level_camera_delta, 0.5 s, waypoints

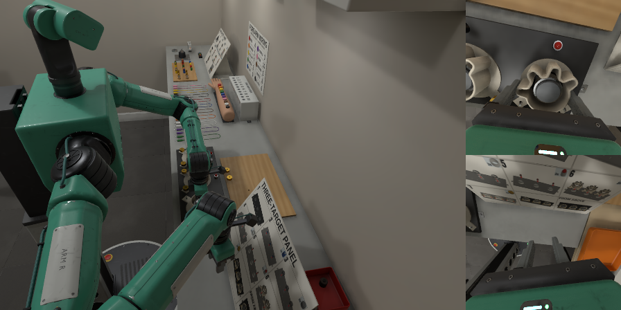R -21 702 419, 0 100 0, 48 0 -88, 36. L -100 871 783, 0 100 0, 19 0 -98, 96. Base. Camera 900, 2 62 78, 100 -3 0

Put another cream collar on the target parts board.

R499499501501500500500 L498494500500500500490 B500500500
